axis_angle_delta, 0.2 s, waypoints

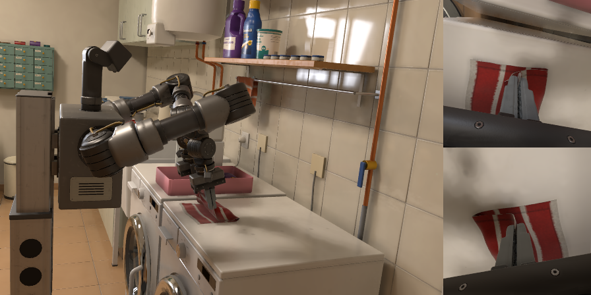R 451 -90 909, 26 0 -97, -97 -1 -26, 3. L 451 88 911, 25 0 -97, 97 1 25, 2. Base. Camera -46 -1429 1375, 35 92 -18, 94 -34 8

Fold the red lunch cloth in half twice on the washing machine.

right position: 2.3 0.0 2.1; rotation: 0.30 0.95 0.00 0.4; gripper: 0.0
left position: 2.1 0.0 3.2; rotation: -0.42 0.90 0.11 0.3; gripper: 0.5
base: 0.0 0.0 0.0
